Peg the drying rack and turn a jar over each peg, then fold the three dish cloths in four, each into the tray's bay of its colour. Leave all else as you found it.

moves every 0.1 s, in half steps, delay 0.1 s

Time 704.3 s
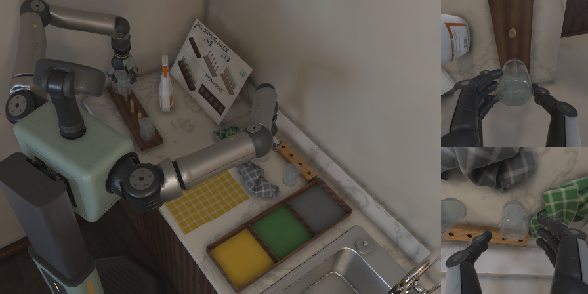C550 R568832531513598514426500567080t500450645i523547647m500548647r477548647e540739452 L416816599493598516407500463053t500535644i523472647m500465646r477474646e357717561

R498518499 L497536496
R499516497 L499534497
R497514496 L498530499e505534512
R499512497 L499524497
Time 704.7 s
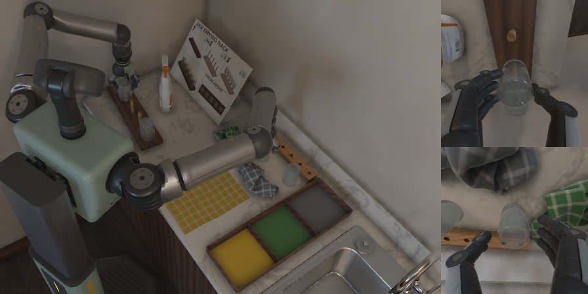C550 R568836531513598514425500567080t500450645i523547647m500548647r477548647e540742453 L416824599493598516407500462053t500535644i523472647m500465646r477474646e358723564

R498508499 L497520496
R498506499 L499514497
R499504497 L499510497
L499504497
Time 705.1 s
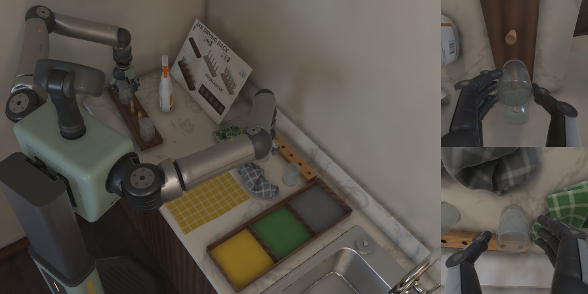C550 R568838532513598514426500567080t500450645i523547647m500548647r477548647e540743453 L416828599493598516407500462053t500535644i523472647m500465646r477474646e358725564

R497500496 L499500497
R497500496 L499500497
hold
hold
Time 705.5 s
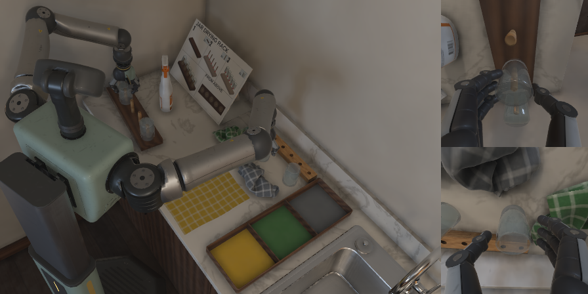C550 R568838531513598515425500567080t500450645i523547647m500548647r477548647e540743453 L416829599493598516407500462053t500535644i523472647m500465646r477474646e358726564

Rt500503500i500497500m500496500r500497500 Lt500493499i500504499m500503499r500503499
Rt500505500i500496500m500495500r500495500 Lt500501500i500501500m500501500r500501500
Ri500496500m500495500 Li500499500m500499500r500499500
Ri500495500m500495500r500495500 Lr500499500
Rt500502500i500495500m500495500r500495500 Lt500500499i500498500m500498500r500498500
Rt500502500i500495500m500495500r500495500 Lt500501500i500498500m500498500r500498500
